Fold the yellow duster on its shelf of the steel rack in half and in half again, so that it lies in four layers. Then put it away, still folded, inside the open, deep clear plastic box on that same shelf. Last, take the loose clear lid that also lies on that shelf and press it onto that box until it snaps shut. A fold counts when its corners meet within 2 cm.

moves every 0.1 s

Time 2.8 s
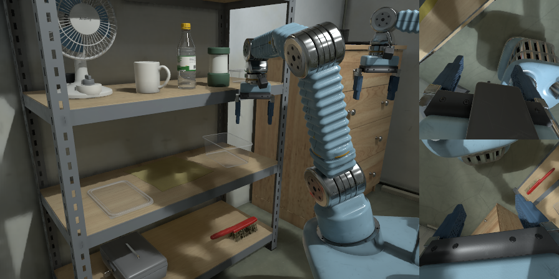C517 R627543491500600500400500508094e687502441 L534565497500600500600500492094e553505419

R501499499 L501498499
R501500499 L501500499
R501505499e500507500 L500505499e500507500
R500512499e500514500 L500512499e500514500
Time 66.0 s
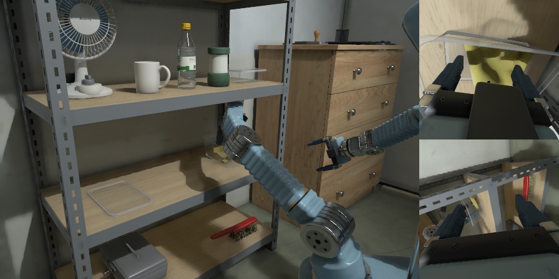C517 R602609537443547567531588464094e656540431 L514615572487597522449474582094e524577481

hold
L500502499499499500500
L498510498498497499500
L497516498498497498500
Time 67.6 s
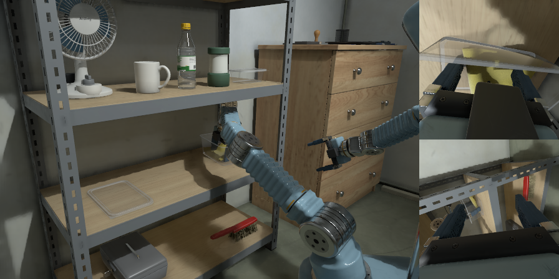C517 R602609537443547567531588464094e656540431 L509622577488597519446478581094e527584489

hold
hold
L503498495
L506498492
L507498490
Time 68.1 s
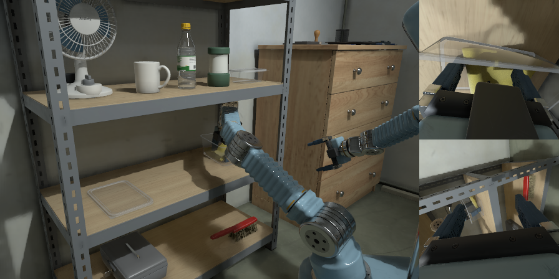C517 R602609537443547567531588464094e656540431 L510622576487597519446477581094e525583487

L508499490
L508499489
L507499490
L505498494
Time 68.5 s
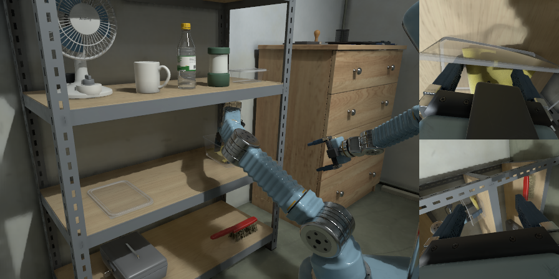C517 R602609537443547567531588464094e656540431 L513622572487597519446477581094e523580482

L503496497
L501495499
L500495500
L498496503
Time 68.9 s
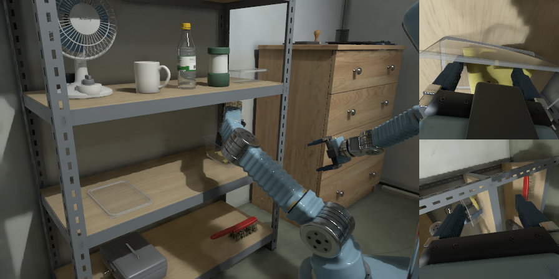C517 R602609537443547567531588464094e656540431 L514622571487597519446477581094e523580482

L497497505
L496498506
L495498506
L495498507
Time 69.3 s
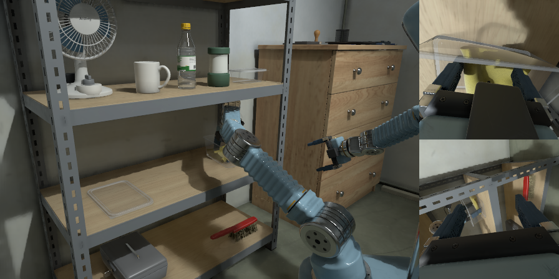C517 R602609537443547567531588464094e656540431 L512621574488597519446477581094e524581485

L495498507
L495498507
L495498506
L497498504
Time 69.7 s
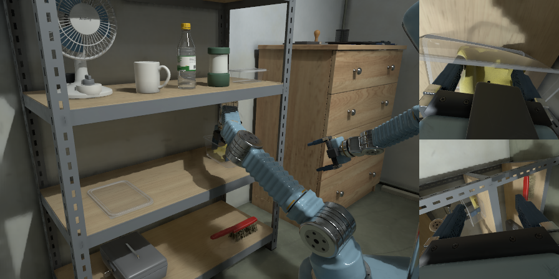C517 R602609537443547567531588464094e656540431 L510621577488597519446477581094e527584489

hold
hold
hold
hold
L504498497502501501460
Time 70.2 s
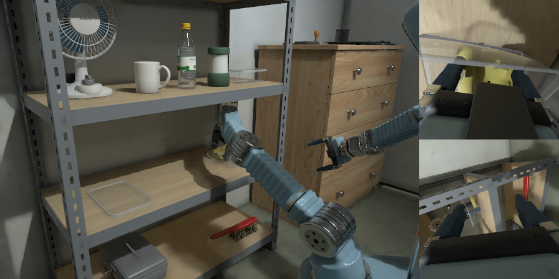C517 R602609537443547567531588464094e656540431 L509621577487597519447477581094e527584489

L507499493503501502500
L509499490504500503500
L509500491
L506502494497500497500
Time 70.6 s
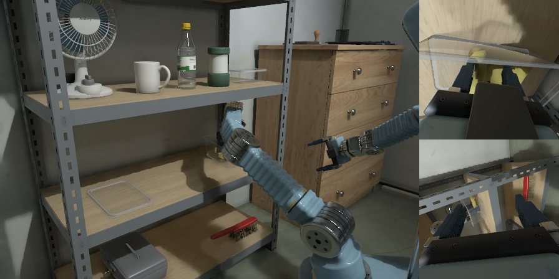C517 R602609537443547567531588464094e656540431 L513622574485596523448472581054e523580482

L502504498491500493488
L500504501492500494500
L500501503497501498489
L498499504
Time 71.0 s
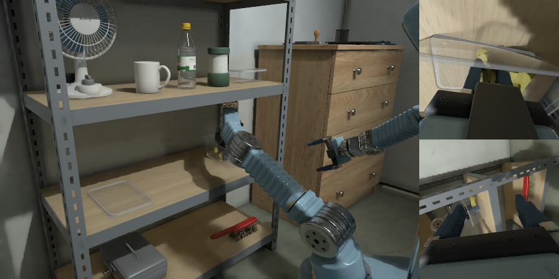C517 R601609537443547567531588464094e656540431 L512624575491598515447483583031e526584488

L498499505500500501490
L497500506
L497501506500500500490
L498500505
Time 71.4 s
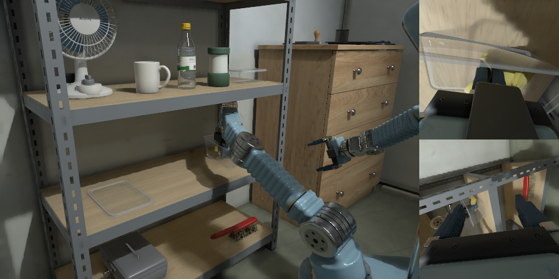C517 R602609537443547567531588464094e656540431 L511624577491599515447483583012e528586492

L498500504500500500497
hold
L500500501
hold
